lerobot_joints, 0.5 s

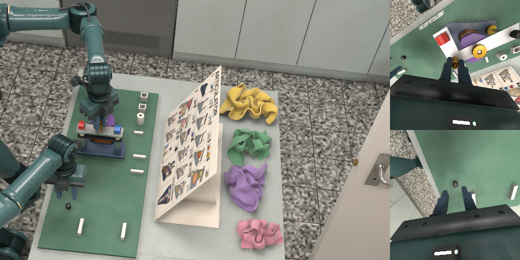R joints 82 56 -84 120 -94 92 -28, 391 -219 73, 0 0 -100, 100 1 0, 32. L joints 92 14 -82 89 -89 98 -145, 451 -2 143, 0 -1 -100, 65 76 -1, 15. Torso joints 380. Base. Camera 672 -1226 1543, 4 66 -75, 99 6 10
{"right_j1.pos": 82.0, "right_j2.pos": 56.5, "right_j3.pos": -83.5, "right_j4.pos": 119.7, "right_j5.pos": -94.1, "right_j6.pos": 92.1, "right_j7.pos": -27.7, "right_grip.pos": 29, "left_j1.pos": 91.5, "left_j2.pos": 13.5, "left_j3.pos": -82.0, "left_j4.pos": 88.6, "left_j5.pos": -88.6, "left_j6.pos": 97.8, "left_j7.pos": -145.0, "left_grip.pos": 14, "t1.pos": 380.3, "forward.pos": 0.0, "left.pos": 0.0, "turn_left.pos": 0.0}

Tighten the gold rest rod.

{"right_j1.pos": 82.0, "right_j2.pos": 56.5, "right_j3.pos": -83.5, "right_j4.pos": 119.7, "right_j5.pos": -94.1, "right_j6.pos": 92.1, "right_j7.pos": -27.7, "right_grip.pos": 29, "left_j1.pos": 91.5, "left_j2.pos": 13.5, "left_j3.pos": -82.0, "left_j4.pos": 88.5, "left_j5.pos": -88.6, "left_j6.pos": 97.8, "left_j7.pos": -145.0, "left_grip.pos": 23, "t1.pos": 380.3, "forward.pos": -0.1, "left.pos": -0.2, "turn_left.pos": 0.0}
